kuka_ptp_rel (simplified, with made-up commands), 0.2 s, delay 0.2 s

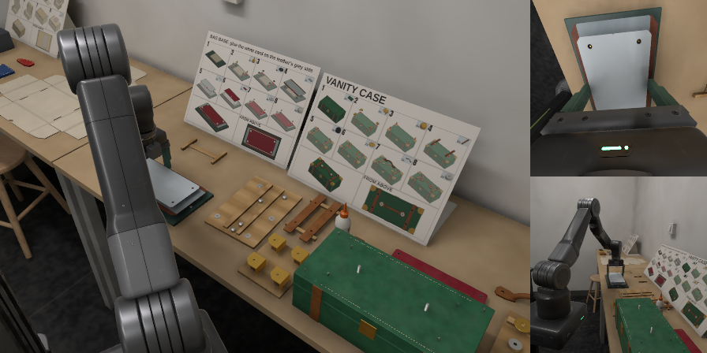R joints -82 52 72 0 56 150, 202 567 44, 0 0 -100, 92 38 0, 103. Torso joints 426. Base. Camera 9 -428 834, 37 68 -64, 88 -48 0

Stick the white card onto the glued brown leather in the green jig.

PTP_REL {A1 0.01, A2 0.21, A3 0.17, A4 0.00, A5 -0.39, A6 -0.01}
GRIP(95.0)
